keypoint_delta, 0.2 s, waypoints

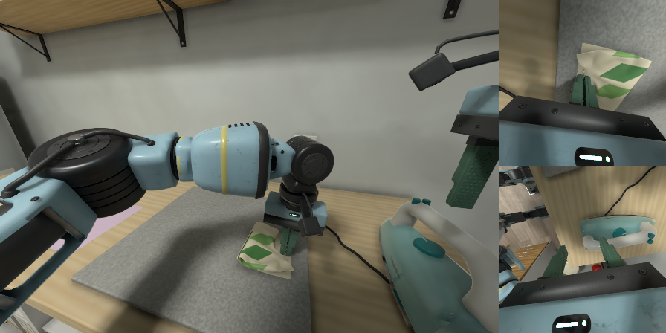R 244 103 139, 0 100 0, 27 0 96, 60. L 81 294 282, -7 100 3, -96 -8 28, 2. Camera 320, 0 34 94, 100 0 0

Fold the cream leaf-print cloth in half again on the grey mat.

R500500500 L492485502503501500512501498
